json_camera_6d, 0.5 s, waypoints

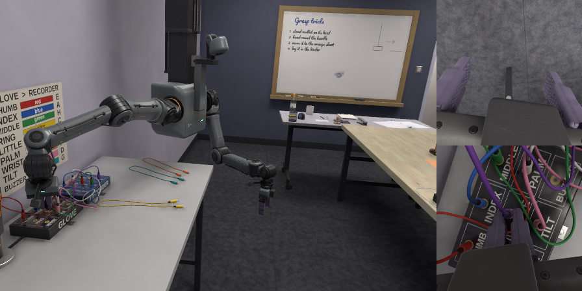R -603 204 1171, -24 69 68, 92 -7 39, 11. L 246 335 1784, -5 96 29, -41 24 -88, 94. Base. Camera 1436, 5 -96 -29
{"right": {"position": [-0.603, 0.204, 1.171], "rotation": [-0.321, -0.722, 0.613, 0.916, -0.073, 0.395], "gripper": 0.011}, "left": {"position": [0.246, 0.335, 1.784], "rotation": [0.910, 0.160, -0.383, -0.413, 0.243, -0.878], "gripper": 0.094}, "base": [0.000, 0.000, 0.000]}

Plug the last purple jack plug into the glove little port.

{"right": {"position": [-0.603, 0.209, 1.172], "rotation": [-0.322, -0.722, 0.613, 0.916, -0.073, 0.395], "gripper": 0.000}, "left": {"position": [0.246, 0.335, 1.785], "rotation": [0.910, 0.160, -0.383, -0.413, 0.243, -0.878], "gripper": 0.094}, "base": [0.000, 0.000, 0.000]}
